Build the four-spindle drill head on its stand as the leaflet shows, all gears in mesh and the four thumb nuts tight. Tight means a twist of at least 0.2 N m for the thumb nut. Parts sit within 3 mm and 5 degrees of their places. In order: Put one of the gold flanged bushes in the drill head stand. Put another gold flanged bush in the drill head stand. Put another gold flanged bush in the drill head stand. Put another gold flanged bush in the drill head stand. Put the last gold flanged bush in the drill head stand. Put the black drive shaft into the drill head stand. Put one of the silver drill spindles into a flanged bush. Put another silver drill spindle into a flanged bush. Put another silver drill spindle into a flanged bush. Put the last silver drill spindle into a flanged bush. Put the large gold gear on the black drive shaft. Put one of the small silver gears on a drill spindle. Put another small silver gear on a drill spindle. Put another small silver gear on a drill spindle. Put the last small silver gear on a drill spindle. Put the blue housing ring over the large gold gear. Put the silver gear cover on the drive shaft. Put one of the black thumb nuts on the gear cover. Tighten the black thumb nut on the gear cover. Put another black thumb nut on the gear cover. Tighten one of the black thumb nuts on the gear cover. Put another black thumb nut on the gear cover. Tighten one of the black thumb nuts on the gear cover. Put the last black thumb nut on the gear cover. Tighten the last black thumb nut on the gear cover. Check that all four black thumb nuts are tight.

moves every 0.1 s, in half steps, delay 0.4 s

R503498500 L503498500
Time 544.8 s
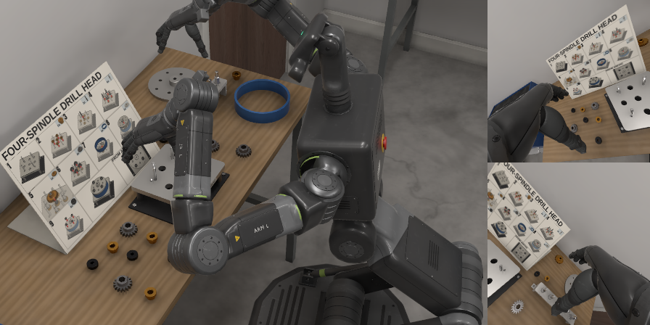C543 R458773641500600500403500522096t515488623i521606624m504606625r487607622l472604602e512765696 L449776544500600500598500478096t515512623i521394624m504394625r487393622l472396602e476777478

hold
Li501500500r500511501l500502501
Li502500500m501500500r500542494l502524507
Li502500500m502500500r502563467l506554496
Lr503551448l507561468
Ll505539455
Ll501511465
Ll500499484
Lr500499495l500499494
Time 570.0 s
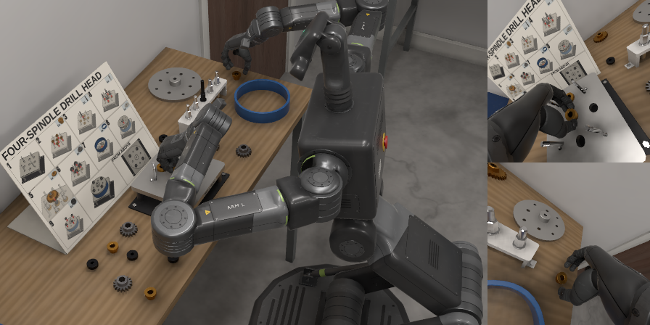C543 R491839713500600500416500554042t515518624i524575625m506575625r490540566l479539560e590790716 L455828589500600500595500470020t515470624i523436625m506435625r490457556l478458551e461791504

R500508497 L500506497
R500506497 L500506497
R500504497 L500504497
R500502497
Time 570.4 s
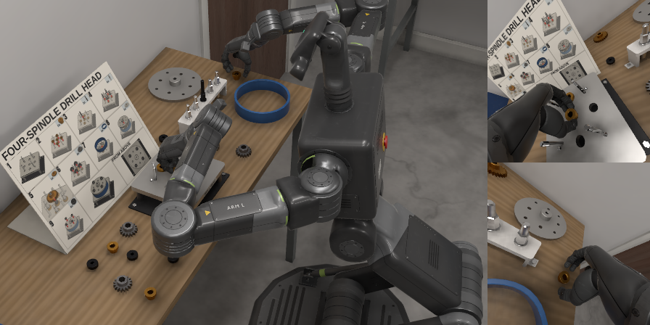C543 R491841713500600500416500554042t515518624i524575625m506575625r490540566l479539560e590790716 L455828589500600501595501470020t515470624i523436625m506435625r490457556l478458551e461791504

hold
R502498499
R502498499
hold
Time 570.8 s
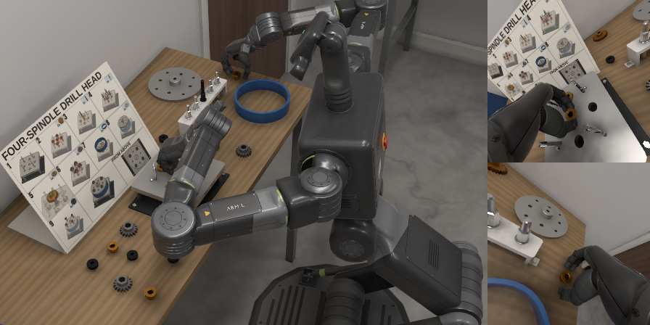C543 R491843713500600500416500554042t515518624i524575625m506575625r490540566l479539560e589790716 L455830589500600500595500470020t515470624i523436625m506435625r490457556l478458551e461792504

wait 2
R500498497t500503500i500498500m500497500 L502500496t501485496i499508498m500506498
Rt500505500i500495500m500495500 Lt500495498i500503499m500502499
Rm500495500 Lt500501500i500499500m500499500
R500496497t500504500i500495500m500495500 Lt500502500m500499500
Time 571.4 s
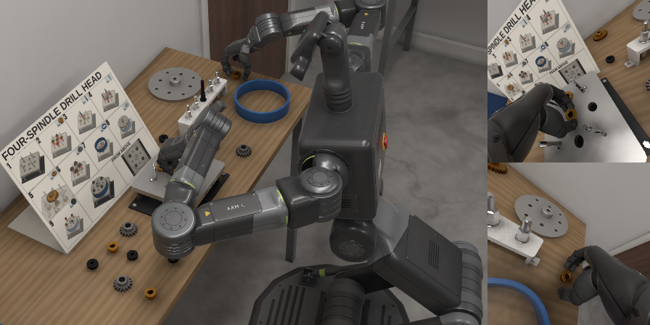C543 R491844713500600500416500554042t515518624i524575625m506575625r490540566l479539560e589790716 L455830589500600500595500470020t515470624i523436625m506435625r490457556l478458551e461792504

Rt500504500i500495500m500495500 L502500499t500502500i499498500m500499500
Ri500495500m500495500 Lt500503500m500498500
Rt500504500i500495500m500495500 Lt500508500i500495500m500494500r500501501l500501501
Rt500504500i500495500m500495500 Lt500509500i501494500m500494500r500501502
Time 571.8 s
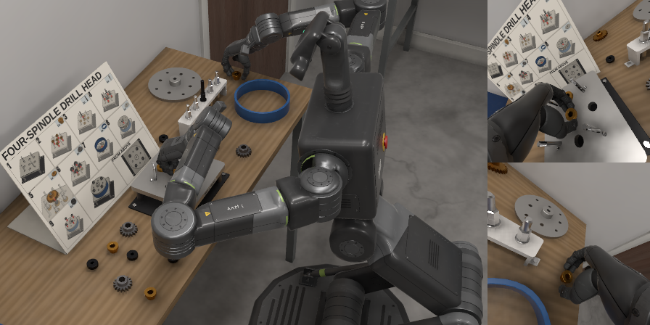C543 R491844713500600500416500554033t515523624i524570625m506570625r490540566l479539560e589790716 L455830589500600500595500470023t515471624i523434625m506433625r490457556l478458551e461792504

Rt500499500i500495500m500499500 Lt500509500i501496500m500497500r500502506l501502505
Rt500499500i500495500m500500499 Li501499500r500501504l501501504
Rt501509498i499498499m500495498l500500499 Lm500501500r500503505l501501506
Rt502518496i499496498m500492497r500500497l500500497 Lt500496500i500501500r500501505l500501505
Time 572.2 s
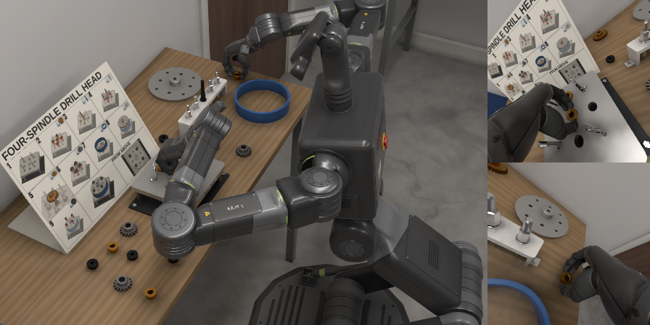C543 R491844713500600500416500554024t515526624i524564625m506565626r490540566l479539560e589790716 L455830589500600500595500470030t515475624i523430625m506429625r490458556l478459551e461792504

Rt501515496i499497498m500494498 Lt501488499i499504499m500504499r500500503l500500502
Rt501514496i499495498m500493497r500500497l501500497 Lt501481497i499507499m500507498r500499499l500500498
Rt501514496i499494498m499491497r500500497l501501497 Lt501482496i499508499m500507498r500500497l501500497
Lt499508501i501497501m500497501r500500502l500500502
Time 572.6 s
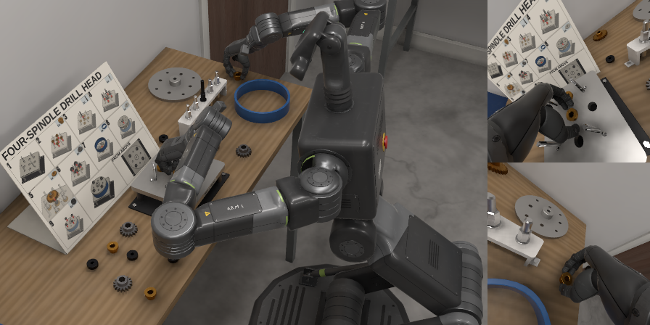C543 R491844713500600500416500554021t515526624i524562625m506564625r490540566l479539559e589790716 L455830589500600500595500470038t515481624i524428625m506428625r490460562l479460557e461792504

Rr500500497l500500498 Lt499512502i501495501m501495502r500500502l500500502
Rr500501497l500500498 Lt499513502i501494501m501495502r500499503
Lt500507501i501495501m500498501r500500502l500500501
R502496499 L500498497i500499500
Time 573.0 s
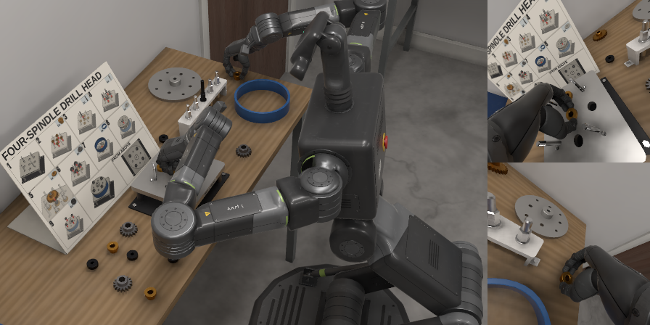C543 R491843713500600500416500554020t516528624i524562625m506564625r490540561l479539555e589790716 L455830589500600500595500470021t516469623i523433625m506432624r490460562l479461556e461792504

R502486499t500514497r500501498l500501498 L500492497i500501500
R500474497 L502484496
R500456497 L503472497t500498500
R500440497t499514496i499495499r499501499l500501499 L502462499t500497500
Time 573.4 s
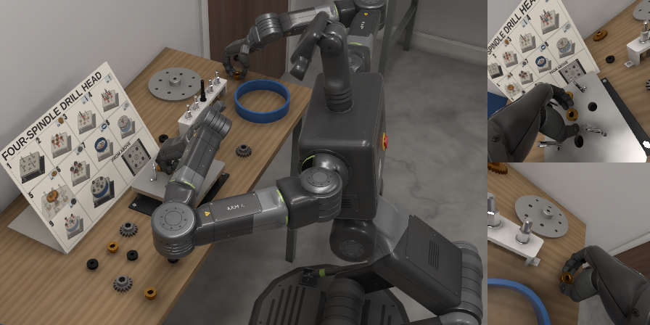C543 R491843713500600500416500554019t516528624i524562625m506564625r490541558l479540553e589790716 L455830589500600500595500470038t515480625i524427626m506428626r490460566l479461559e461792504

R499424498 L502450499500502500500
R499414496 L502444496
R495412485500502500500 L499442496e503462503
R492420470500504500500 L496446493
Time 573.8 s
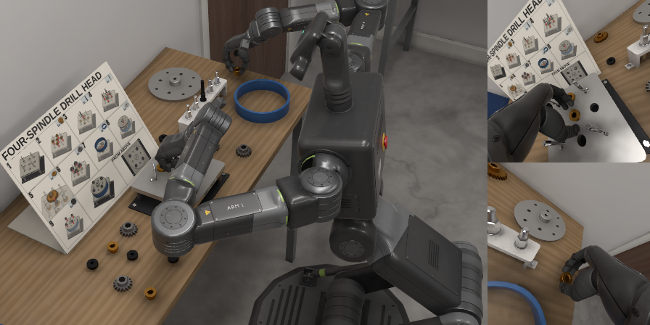C543 R491837713500600500416500554019t516528625i524561625m506564625r490541557l479541551e589790716 L455826589500600500595500470038t515480625i524428626m506428626r490460566l479461559e461791504

R487434448500508500500t501516495m500490496r500501499 L491450484500504500500
R484448429502512499500 L486460472499508498500
R482456421502514499500t501517495i499494498m500489495 L477472461500514500500
R482462418500514500500t501519494i499493498m500488495 L474486454500518500500
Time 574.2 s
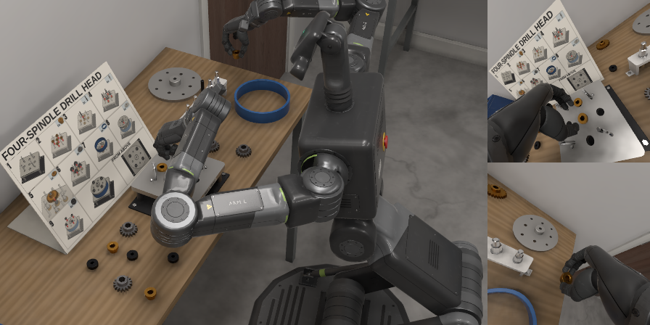C543 R490820711499600500416499555019t515528624i524561625m505564626r490542556l478541551e587789717 L455815589500600500595500469036t515478625i524428626m506428626r490460566l479461559e461785505

R483466417500514500500t501520493i499492497 L472494450500518500500
R486470417500514500500e404476496 L472496450500518500500
R484476414500516500500e397468488 L472496450500518500500
R481482411499518498500e395456480 L472496450500518500500
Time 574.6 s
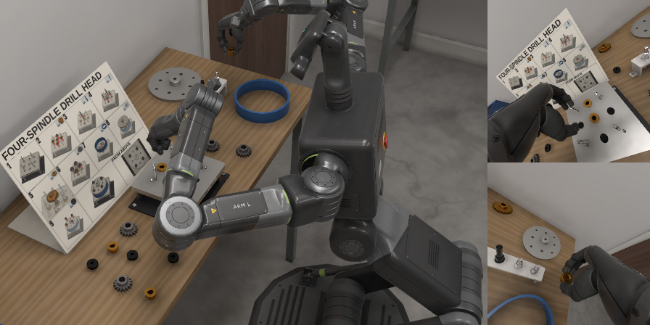C543 R486810697500600501421499562019t515529624i524561625m506564626r490543556l478541551e573788719 L451808583500600500593500462036t515478625i524428626m506428626r490460566l479461559e464781499

R477492409499518498500e397444470 L471498448500518500500
R475496410500516500500 L471498448501516502500
R478500410500518500500 L474502448501516502500
R477498412500518500500t501519494i498494498m500487494e428404441 L474498451500518500500
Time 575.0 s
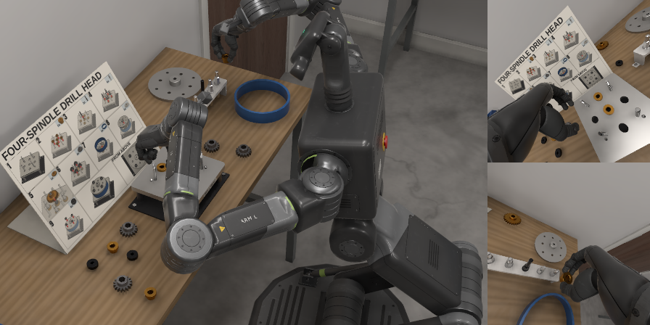C543 R483805680499600500429499570018t515529624i524561625m506564626r490543556l478541551e553784719 L445807573500600499587499450036t515478625i524428626m506428626r490460566l479461559e469785487

R478498410500518500500e443384428 L471498451500518500500
R479498412500518500500e445394418 L472496450500518500500e525506471
R479504412499518498500e446414410 L472504453500518500500
R477498412498518501500e455410399 L469500455501518502500t500501500
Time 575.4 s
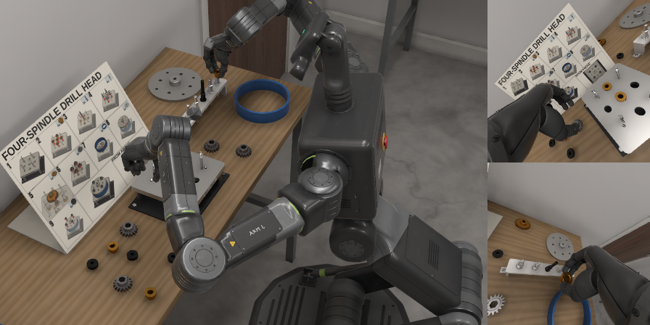C543 R477805661500600500438500579018t515529624i524561625m506564626r490543556l478541551e532774711 L439808562500600500580500440036t515478625i524428626m506428626r490460566l479461559e476788477

R479502415500518500500e462420392 L472514458500516500500
R478500416500518500500e471428387 L470518462500516500500i500499500m500499500
R478502416498518501500e465454393 L467528468500516500500t500501500
R475500416498518501500e458482402 L467530471500514500500t500501500i500498500m500498500
